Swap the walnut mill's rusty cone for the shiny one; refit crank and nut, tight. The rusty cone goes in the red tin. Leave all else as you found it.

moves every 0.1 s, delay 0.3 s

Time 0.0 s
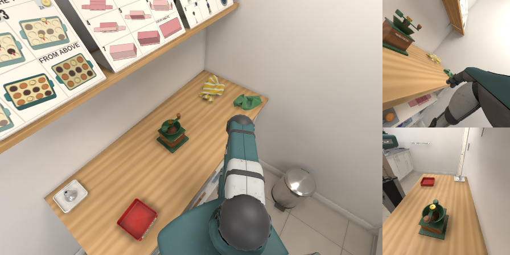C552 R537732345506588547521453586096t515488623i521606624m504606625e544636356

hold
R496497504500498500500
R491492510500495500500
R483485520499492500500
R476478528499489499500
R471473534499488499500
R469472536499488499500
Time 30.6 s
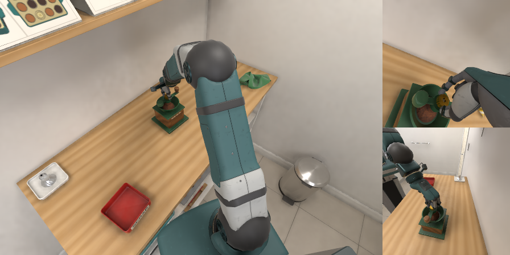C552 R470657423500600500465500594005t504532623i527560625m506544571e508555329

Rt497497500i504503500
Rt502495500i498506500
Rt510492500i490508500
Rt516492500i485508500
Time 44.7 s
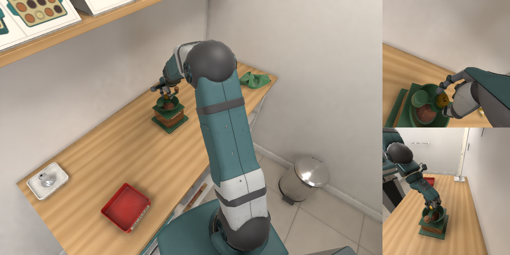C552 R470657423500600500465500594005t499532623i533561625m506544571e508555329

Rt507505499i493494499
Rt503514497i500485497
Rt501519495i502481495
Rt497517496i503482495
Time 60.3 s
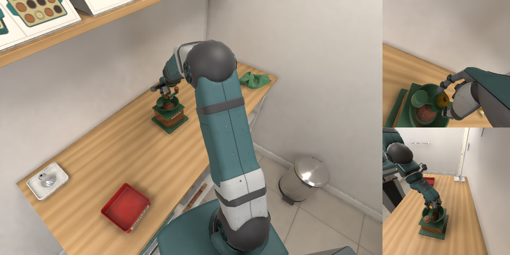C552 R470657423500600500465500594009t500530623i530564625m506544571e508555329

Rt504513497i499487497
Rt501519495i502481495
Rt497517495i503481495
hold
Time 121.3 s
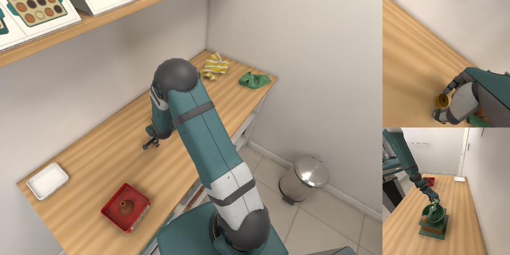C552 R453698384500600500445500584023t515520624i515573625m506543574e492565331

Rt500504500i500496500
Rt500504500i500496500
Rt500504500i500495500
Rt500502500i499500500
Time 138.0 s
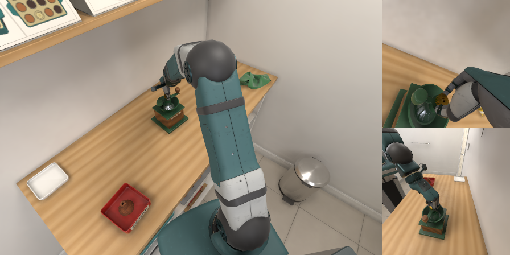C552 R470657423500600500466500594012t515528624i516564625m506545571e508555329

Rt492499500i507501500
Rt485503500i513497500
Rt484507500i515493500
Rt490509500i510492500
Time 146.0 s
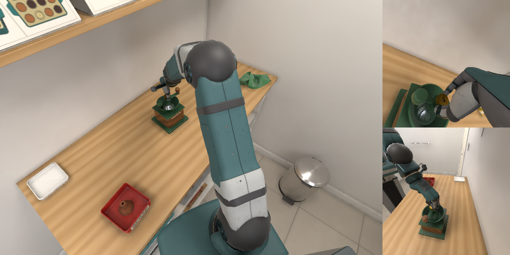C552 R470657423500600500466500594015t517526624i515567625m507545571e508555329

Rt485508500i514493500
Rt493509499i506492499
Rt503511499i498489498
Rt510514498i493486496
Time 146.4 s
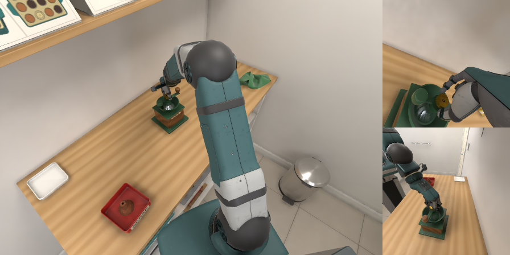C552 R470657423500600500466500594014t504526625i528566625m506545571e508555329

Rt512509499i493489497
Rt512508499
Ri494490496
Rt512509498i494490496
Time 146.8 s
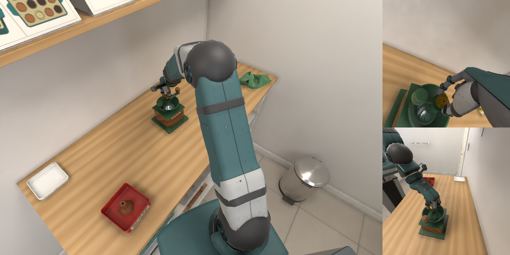C552 R470657423500600500466500594002t501535624i530558625m506545571e508555329

Rt513510497i493490495
Rt513511496i492489495
Rt513512495i493488495
Rt512514495i495487495
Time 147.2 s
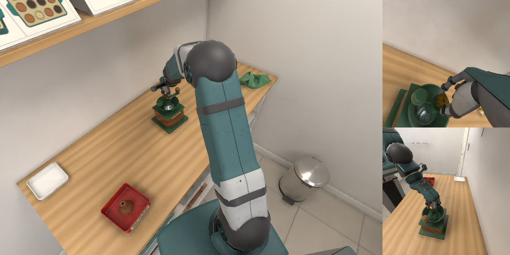C552 R470657423500600500466500594006t505531624i526561625m506545571e508555329

Ri498486496
Rt504500500i497501500
Rt502498500i498503500
Rt502496500i499505500
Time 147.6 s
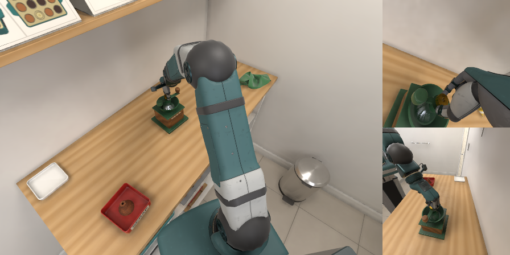C552 R470657423500600500466500594012t514528624i517564625m506545571e508555329

Rt499497500i501503500
Rt492499500i507501500
Rt485503500i513497500
Rt484507500i515493500
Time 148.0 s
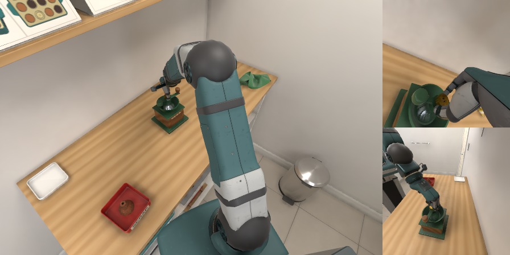C552 R470657423500600500466500594017t517525624i515568625m507545571e508555329

Rt490508499i510492499
Rt500510499i502491498
Rt508513499i494488497
Rt511514498i492487496
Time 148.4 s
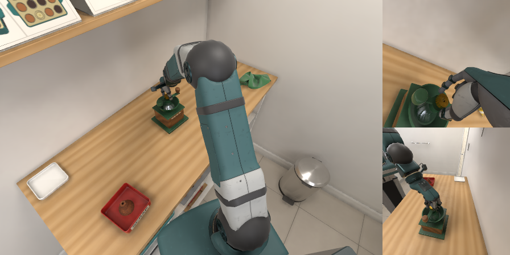C552 R470657423500600500466500594012t501528625i530564626m506545571e508555329

Rt512509499i494490497
Rt512508499i494490497
Rt513508498i494490496
Rt512510497i493490495
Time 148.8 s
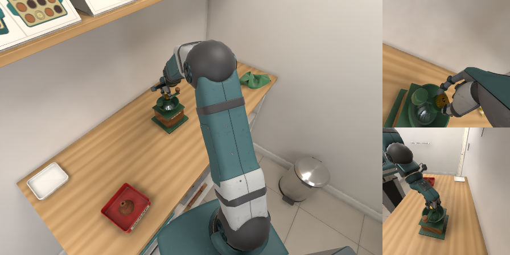C552 R470657423500600500466500594002t501534624i529559625m506545571e508555329

R500501500t513511496i493489495
Rt513512496i493489495
Rt512513496i494488496
Rt511515496i496487496
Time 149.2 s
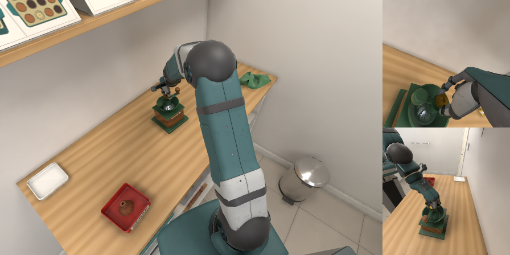C552 R470657423500600500466500594008t506530624i525562625m506545571e508555329

hold
Rt503499499i498502500
Rt502496499i499505500
Rt501496500i499505500
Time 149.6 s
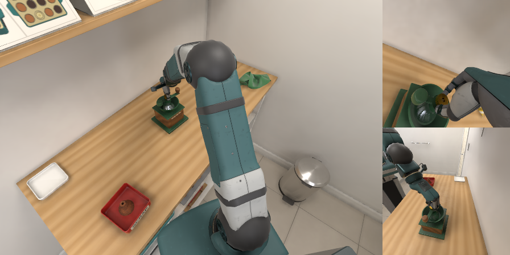C552 R470657423500600500466500594012t515528625i516564625m506545571e508555329

Rt495498500i504503500
Rt488501500i511499500
Rt483506500i515494500
Rt486508500i513492500
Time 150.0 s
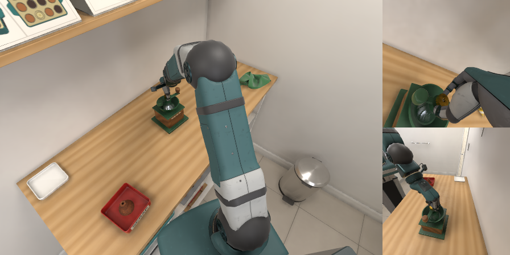C552 R470658423500600500466500594018t517524624i515569625m506545571e508555329

Rt495509500i504491499
Rt505512499i496489498
Rt511514498i492486496
Rt512509499i493489497
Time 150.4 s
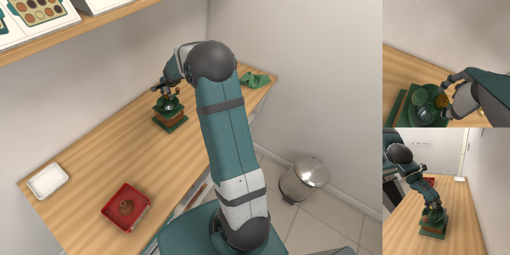C552 R470658423500600500466500594009t499530624i532563626m506545571e508555329

Rt512508499i494490496
Rt512508498i494490496
Rt512510497i494490495
Rt512511496i493490495
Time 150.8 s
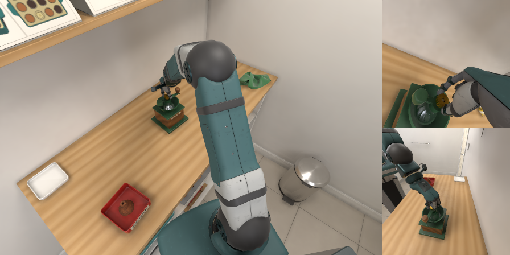C552 R470657423500600500466500594004t502533624i528559626m506545571e508555329

Rt513512496i493489495
Rt513513496i494488496
Ri495487496
Rt509515495
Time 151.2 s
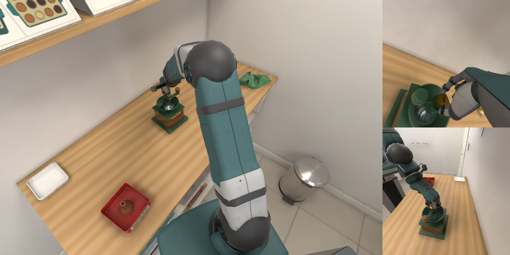C552 R470658423500600500466500594009t507530624i523563625m506545571e508555329

Rt504500500i498501500
Rt502497500i500503500
Rt501496500i499505500
Rt498497499i502503499
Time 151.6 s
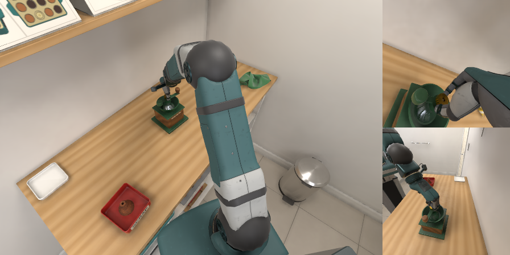C552 R470658423500600500466500594012t516528624i515565625m507545571e508555329

Rt491500499i509501499
Rt484504500i514496500
Rt484507500i514493500
Rt491509500i508492500
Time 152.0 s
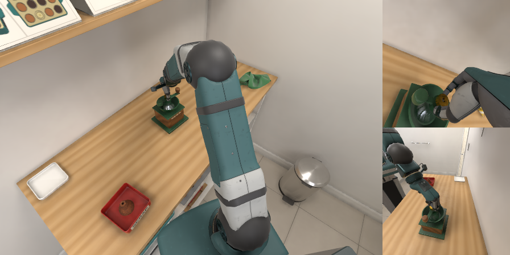C552 R470657423500600500466500594018t516524624i516569625m507545571e508555329

Rt502511499i500490498
Rt509513499i494487497
Rt511513498i493487496
Rt512508499i494490497
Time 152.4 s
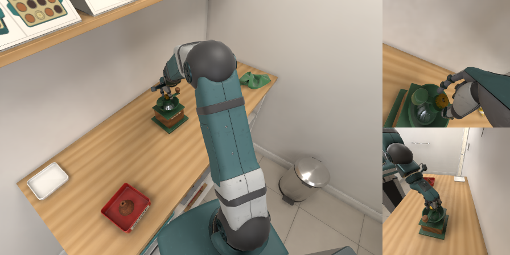C552 R470657423500600500466500594006t499532624i532561625m506545571e508555329

Rt512508499i493491497
Rt513508498i493491496
Rt513510497i493490495
Rt513511496i493489495
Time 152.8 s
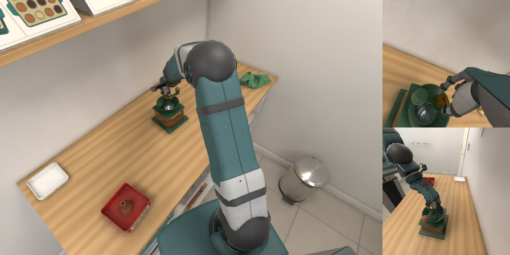C552 R470657423500600500466500594003t502534624i529559625m506545571e508555329

Rt513512496i493489496
Rt512514496i494488496
Rt510515495
Rt509516495
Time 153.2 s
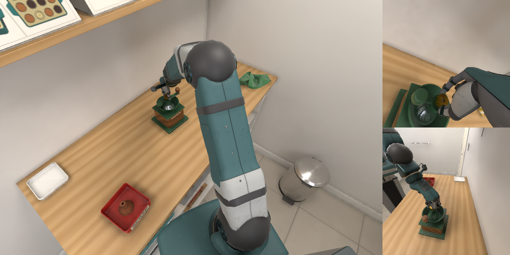C552 R470658423500600500466500594010t508529624i522563625m506545571e508555329

Rt503499499i498502500
Rt502496500i498505500
Rt500496500i500505500
Rt494498500i506503500
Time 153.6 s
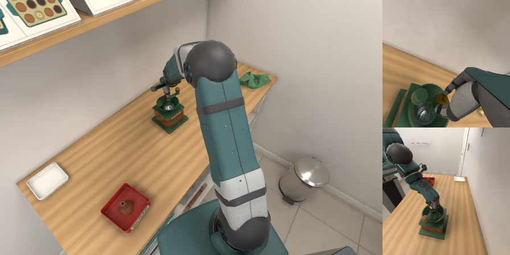C552 R470658423500600500466500594012t516528624i516564625m506545571e508555329

Rt486502500i512498500
Rt483506500i515494500
Rt488508499i511492499
Rt498510500i503491499
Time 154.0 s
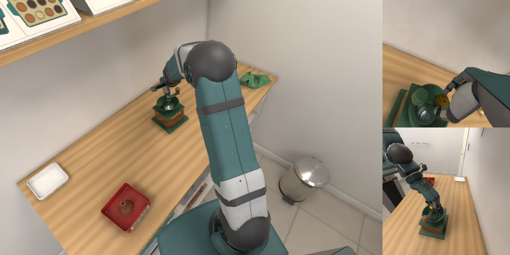C552 R470658423500600500466500594018t513524624i519569625m506545571e508555329

Rt507513499i496488497
Rt510514498i492486496
Rt512509499i494490497
Ri494490497
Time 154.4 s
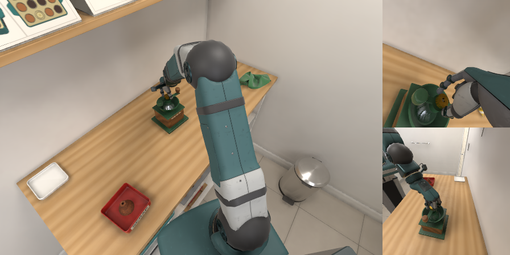C552 R470658423500600500466500594004t500533624i531560625m506545571e508555329

Rt512508498i493490496
Rt513509497
Rt513510496i493490495
Rt513512496i493489495
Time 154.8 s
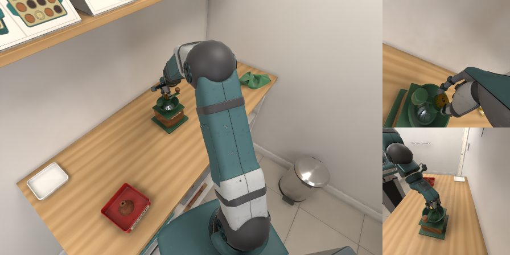C552 R470657423500600500466500594004t503533625i529559625m506545571e508555329

Rt512513496i493488495
Rt511515496
Rt509516495
Rt504500499i498502500
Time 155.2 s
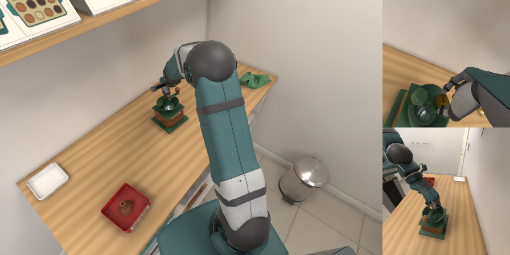C552 R470658423500600500466500594011t510528624i521563625m506545571e508555329

Rt502497499i498504500
Rt501496499i498505500
R500500500t497497500i503503500
Rt489500500i510500500
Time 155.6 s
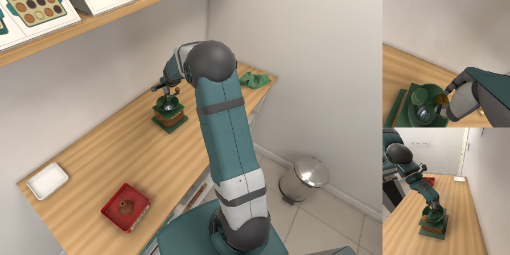C552 R470658423500600500466500594014t516527624i515566625m506545571e508555329

Rt484505500i515495500
Rt485508500i514493500
Rt493509500i506492499
Rt503511499i498489498
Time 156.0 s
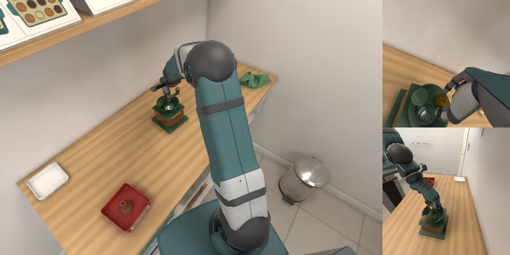C552 R470658423500600500466500594018t510524624i522568625m506545571e508555329

Rt510514499i493486497
Rt512509499i493489497
Rt512508499
Rt512508499
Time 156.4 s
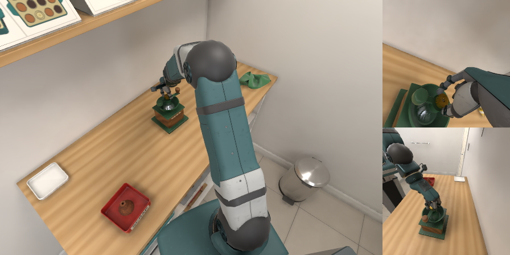C552 R470658423500600500466500594003t501534624i530559625m506545571e508555329

Rt512510498i494490496
Rt513511497i493490495
Rt513511496i492490495
Rt513513496i493488495
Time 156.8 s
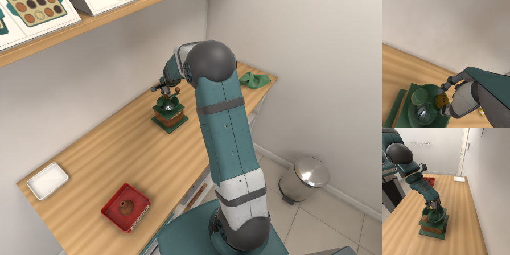C552 R470658423500600500466500594005t504532624i528559626m506545571e508555329

Rt512514495i495487495
Rt510515495
Rt504500499i497501500
Rt502498500i498503500
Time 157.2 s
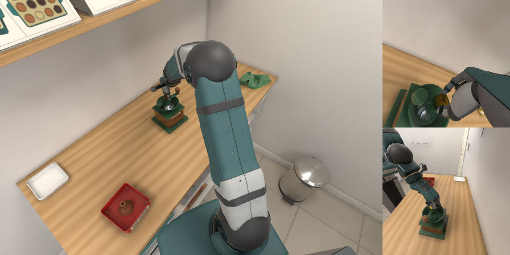C552 R470658423500600500466500594011t511528625i519564625m506545571e508555329

Rt502496500i499505500
Rt500497500i501504500
Rt492499500i507501500
Rt485503500i513497500
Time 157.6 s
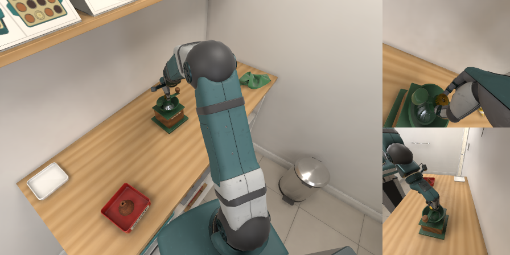C552 R470658423500600500466500594015t516526624i515567625m507545571e508555329

Rt484507500i515493500
Rt490509499i510492499
Rt499510499i501490498
Rt507513499i494487497
